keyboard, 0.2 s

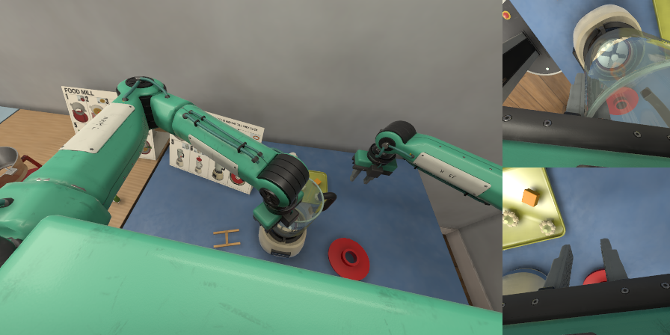R 383 588 367, 0 100 0, 97 0 -24, 36. L 64 497 181, 5 100 1, 76 -5 65, 5. Base. Head 12 54. Camera 1569, 0 82 58, 100 0 0

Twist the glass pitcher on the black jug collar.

L> a2 w3 e2 x5
